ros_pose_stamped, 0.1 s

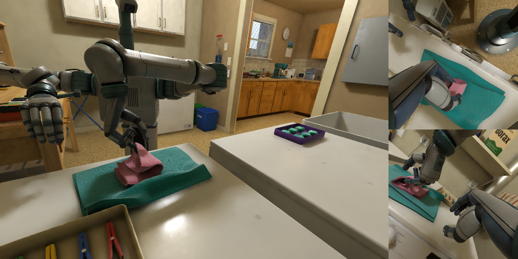R 506 -60 88, 39 26 -88, 73 49 47, 36, tips 15 22 122, 21 73 123, 4 73 123, -13 74 120, -28 75 108. L 480 136 70, -4 71 -70, -21 68 70, 10, tips 15 -28 122, 15 -69 123, 6 -36 87, -8 -32 78, -18 -32 71. Camera 936 249 284, -93 8 -35, 6 100 5
right_pose: {position: {x: 0.5062, y: -0.0604, z: 0.0881}, orientation: {x: 0.459, y: 0.854, z: 0.216, w: 0.115}}
right_gripper: {position: 0.0363}
right_thumb: {thumb_x: 0.0153, thumb_y: 0.0218, thumb_z: 0.1222}
right_index: {index_x: 0.0212, index_y: 0.0733, index_z: 0.1229}
right_middle: {middle_x: 0.0043, middle_y: 0.0730, middle_z: 0.1228}
right_ring: {ring_x: -0.0126, ring_y: 0.0738, ring_z: 0.1199}
right_little: {little_x: -0.0275, little_y: 0.0754, little_z: 0.1075}
left_pose: {position: {x: 0.4803, y: 0.1363, z: 0.0703}, orientation: {x: -0.108, y: 0.916, z: 0.385, w: 0.022}}
left_gripper: {position: 0.0098}
left_thumb: {thumb_x: 0.0151, thumb_y: -0.0276, thumb_z: 0.1219}
left_index: {index_x: 0.0153, index_y: -0.0686, index_z: 0.1228}
left_middle: {middle_x: 0.0063, middle_y: -0.0361, middle_z: 0.0868}
left_ring: {ring_x: -0.0083, ring_y: -0.0317, ring_z: 0.0784}
left_little: {little_x: -0.0183, little_y: -0.0319, little_z: 0.0708}

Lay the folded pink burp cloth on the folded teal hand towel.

right_pose: {position: {x: 0.5064, y: -0.0604, z: 0.0880}, orientation: {x: 0.459, y: 0.854, z: 0.215, w: 0.115}}
right_gripper: {position: 0.0364}
right_thumb: {thumb_x: 0.0154, thumb_y: 0.0213, thumb_z: 0.1217}
right_index: {index_x: 0.0214, index_y: 0.0737, index_z: 0.1227}
right_middle: {middle_x: 0.0040, middle_y: 0.0732, middle_z: 0.1225}
right_little: {little_x: -0.0280, little_y: 0.0749, little_z: 0.1076}
left_pose: {position: {x: 0.4806, y: 0.1341, z: 0.0683}, orientation: {x: -0.108, y: 0.916, z: 0.385, w: 0.022}}
left_gripper: {position: 0.0056}
left_thumb: {thumb_x: 0.0151, thumb_y: -0.0316, thumb_z: 0.1219}
left_index: {index_x: 0.0153, index_y: -0.0656, index_z: 0.1228}
left_middle: {middle_x: 0.0062, middle_y: -0.0364, middle_z: 0.0866}
left_ring: {ring_x: -0.0083, ring_y: -0.0317, ring_z: 0.0782}
left_little: {little_x: -0.0180, little_y: -0.0321, little_z: 0.0712}
